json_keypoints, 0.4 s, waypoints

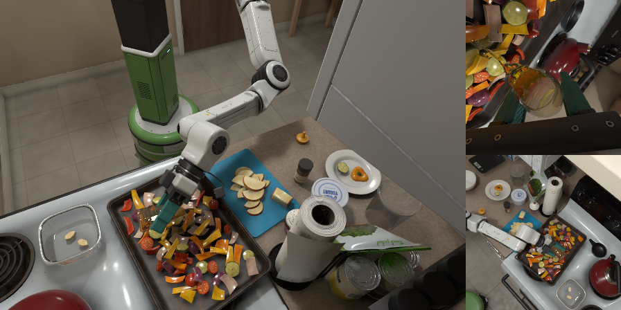R 376 -803 1039, -27 -84 -48, 48 -54 69, 49. Camera 601 -1046 1682, -15 60 -79, 95 30 5
{"arm": {"points": [407.4, -702.1, 1096.5, 358.9, -784.0, 1015.7, 392.1, -821.3, 1062.9]}}

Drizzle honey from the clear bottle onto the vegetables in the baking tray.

{"arm": {"points": [417.0, -687.3, 1096.9, 370.7, -771.9, 1019.7, 399.1, -803.8, 1060.0]}}
